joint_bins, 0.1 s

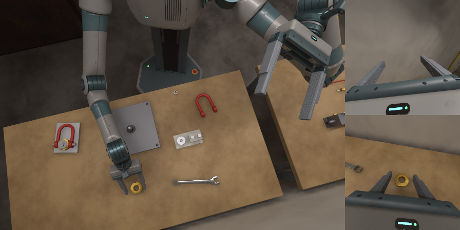R joints 44 9 -39 75 -156 64 14, 831 -41 914, 62 26 -74, 39 -92 0, 76. L joints 66 56 0 140 63 -92 -116, 533 343 1518, 97 -23 -7, -19 -90 40, 128. Torso joints 814. Camera 694 118 1976, -22 -3 -98, -13 99 0

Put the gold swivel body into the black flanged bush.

128 128 128 126 128 126 128 152 128 128 128 128 128 128 128 255 128
